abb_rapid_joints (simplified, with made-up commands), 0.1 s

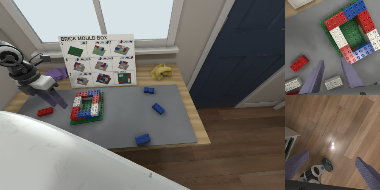R joints 88 108 -91 120 -91 87 -123, 271 -500 121, 0 0 -100, -71 -71 0, 128. L joints 73 110 -83 121 -89 79 22, 260 499 103, 0 -1 -100, 18 -98 1, 46. Torso joints 347. Base. Head 22 51. Camera 140 29 530, 58 24 -78, 38 -93 0
T_ROB_R: MoveAbsJ [87.8,108.0,-90.5,120.0,-90.8,87.2,-123.1], v10, fine, tool0;
T_ROB_R: g_MoveTo 128.0;
T_ROB_L: MoveAbsJ [72.6,110.1,-83.1,121.0,-89.5,78.6,21.9], v10, fine, tool0;
T_ROB_L: g_MoveTo 45.7;
Set_torso [346.7];
Set_base [0.0,0.0,0.0];
Set_head [22.0,51.0];

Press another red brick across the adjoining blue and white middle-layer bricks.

T_ROB_R: MoveAbsJ [87.7,108.0,-90.6,120.0,-90.8,87.2,-123.1], v10, fine, tool0;
T_ROB_L: MoveAbsJ [71.7,112.2,-83.2,117.3,-88.6,77.9,0.5], v200, fine, tool0;
Set_base [0.2,0.0,0.0];
Set_head [21.9,51.0];
